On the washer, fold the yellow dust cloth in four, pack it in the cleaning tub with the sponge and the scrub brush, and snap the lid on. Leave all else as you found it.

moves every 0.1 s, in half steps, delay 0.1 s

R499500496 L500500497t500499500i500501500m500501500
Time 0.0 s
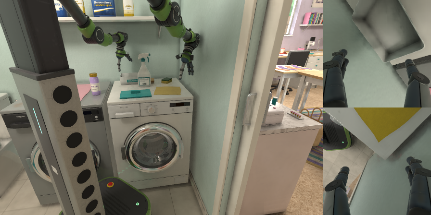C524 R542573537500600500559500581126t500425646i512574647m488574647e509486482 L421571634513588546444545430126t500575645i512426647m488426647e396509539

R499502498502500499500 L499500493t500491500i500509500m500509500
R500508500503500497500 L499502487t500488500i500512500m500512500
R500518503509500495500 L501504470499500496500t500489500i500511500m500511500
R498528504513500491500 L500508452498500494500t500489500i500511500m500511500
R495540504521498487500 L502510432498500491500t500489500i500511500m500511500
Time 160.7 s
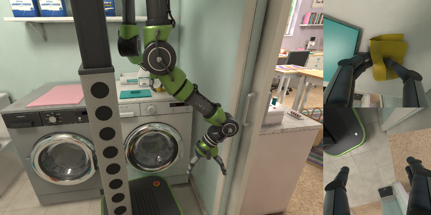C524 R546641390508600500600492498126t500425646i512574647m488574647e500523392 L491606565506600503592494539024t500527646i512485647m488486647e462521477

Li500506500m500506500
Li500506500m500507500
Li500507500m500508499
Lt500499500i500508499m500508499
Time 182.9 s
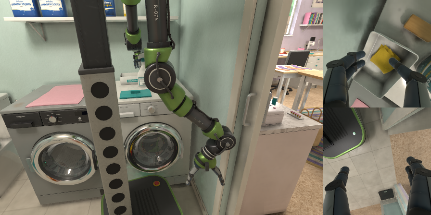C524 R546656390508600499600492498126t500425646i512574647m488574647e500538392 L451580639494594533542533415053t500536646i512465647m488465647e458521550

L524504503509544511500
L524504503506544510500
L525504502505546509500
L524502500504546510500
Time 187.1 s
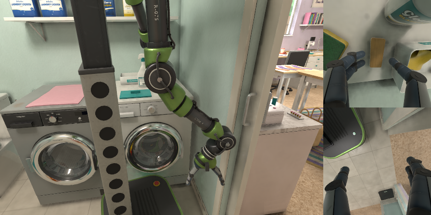C524 R546656390508600499600492498126t500425646i512574647m488574647e500538392 L481595629486599499401486495053t500536646i512465647m488465647e482518552

L497536497
L497536497
L497534497
L499530498
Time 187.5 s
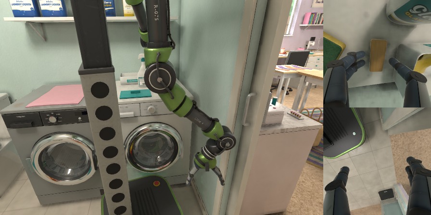C524 R546656390508600499600492498126t500425646i512574647m488574647e500538392 L481600629486599499401486495053t500536646i512465647m488465647e482516554

L499524498
L499518498
hold
hold
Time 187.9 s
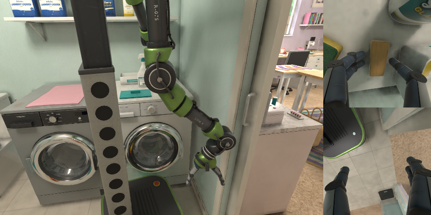C524 R546656390508600499600492498126t500425646i512574647m488574647e500538392 L480603629486599499401486495053t500536646i512465647m488465647e483515555

L499504498
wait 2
Lt500495500i500505500m500505500
hold
Lt500495500i500505500m500505500
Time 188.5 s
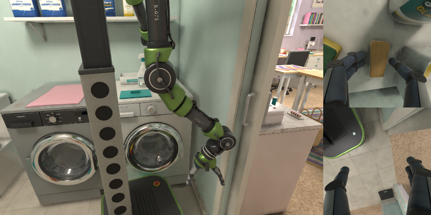C524 R546656390508600499600492498126t500425646i512574647m488574647e500538392 L480603629486599499401486495047t500533646i512468647m488468647e483515555

Lt500495500i500505500m500505500
Lt500494500i500505500m500505500
Li500505500m500505500
Lt500494500i500505500m500505500
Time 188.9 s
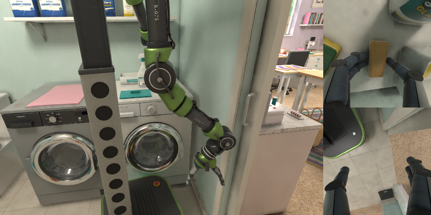C524 R546656390508600499600492498126t500425646i512574647m488574647e500538392 L480603629486599499401486495036t500527646i512474647m488474647e483515555

Lt500499500i500501500m500501500
Lt500494498i500504499m500503499
Lt500490496i500507498m500507498
Lt500486495i500511497m500510497
hold
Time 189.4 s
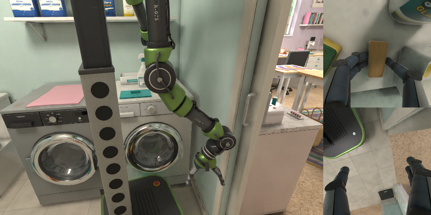C524 R546656390508600499600492498126t500425646i512574647m488574647e500538392 L480603629486599499401486495034t500525645i512474647m488474647e483515555

Lm500511497
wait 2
L499496498
L499488498
L500472500
L500456500502500499500
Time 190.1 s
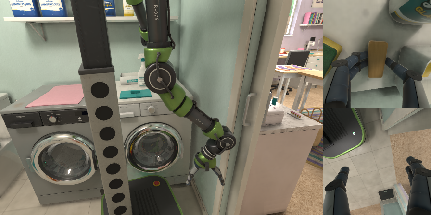C524 R546656390508600499600492498126t500425646i512574647m488574647e500538392 L480602629486599499401486495033t500524645i512474647m488474647e482516554

L500440500500500497500
L498430501500500494500
L494424508501498492500
L488424516499498487500
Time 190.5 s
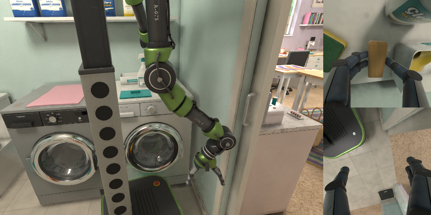C524 R546656390508600499600492498126t500425646i512574647m488574647e500538392 L481593629488599499401488495033t500524645i512474647m488474647e481519550

L477428523500496482500
L466436527502494477500
L450450525502494477500
L435462520500494479500
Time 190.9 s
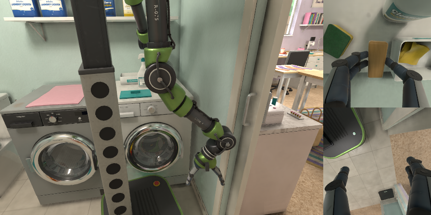C524 R546656390508600499600492498126t500425646i512574647m488574647e500538392 L478582633497600499400497493033t500524645i512474647m488474647e476519551

L424476510498496483500
L419488502497496487500
L418496497498498491500
L415502494496498493500
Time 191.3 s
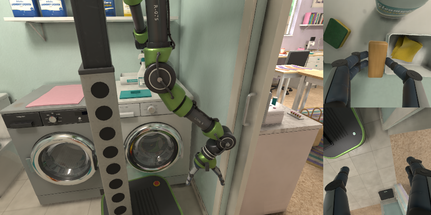C524 R546656390508600499600492498126t500425646i512574647m488574647e500538392 L467577635507600499401506490033t500524645i512474647m488474647e470520552

L415502494498498494500
L415502494498498494500t500489497i500512496
L415502494498496494500
L417502493498496494500
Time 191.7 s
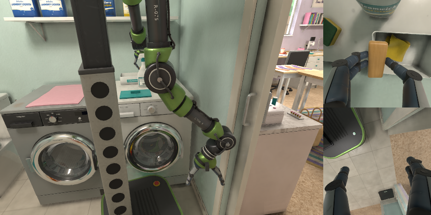C524 R546656390508600499600492498126t500425646i512574647m488574647e500538392 L452577634511599497401510489033t500525645i512474646m488474646e464520552

L417504493496498493500
L417506493496498493500
L417512493
L420522493496498495500
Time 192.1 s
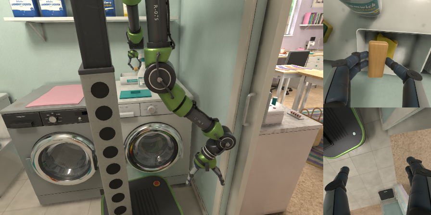C524 R546656390508600499600492498126t500425646i512574647m488574647e500538392 L439578633514599495402514487033t500525645i512474646m488474646e458519553

L431538494496498498500
L444552496494500500500
L462564496
L476566497
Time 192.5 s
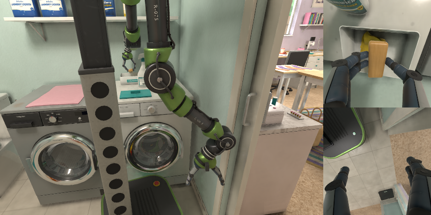C524 R546656390508600499600492498126t500425646i512574647m488574647e500538392 L431583633516599493402514486033t500525645i512474646m488474646e454516555

L490554498498500501500
L496540498
hold
hold
